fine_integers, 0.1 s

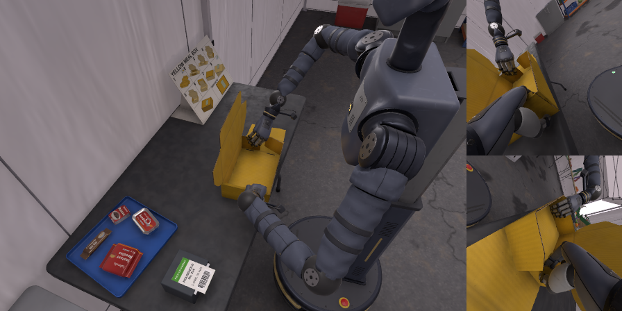R 436 -207 803, 48 4 -88, -9 100 -1, 0, tips 12 41 122, 17 53 125, 4 53 125, -13 52 122, -29 52 109. L 360 88 777, 1 -9 -100, 5 99 -9, 5, tips 17 -45 120, 21 -64 123, 5 -65 124, -12 -66 121, -28 -68 109. Base. Camera 272 733 1759, 19 -65 -73, -97 -25 -3
43626,-20725,80277,-1172,26377,229,0,1240,4092,12236,1659,5269,12452,407,5285,12454,-1281,5239,12191,-2877,5160,10905,36014,8829,77698,765,31220,-1439,529,1712,-4461,12005,2062,-6437,12343,470,-6544,12352,-1202,-6557,12066,-2761,-6832,10915,0,0,0

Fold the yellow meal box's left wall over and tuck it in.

43696,-21032,78858,-1147,26591,183,0,1856,6735,10928,1958,3670,11721,463,4550,12112,-1171,4757,11936,-2735,4972,10833,35977,8548,75792,672,31434,-1350,0,1896,-6205,11216,2071,-5536,12071,382,-6313,12248,-1169,-6417,12043,-2724,-6798,10912,-5,0,4
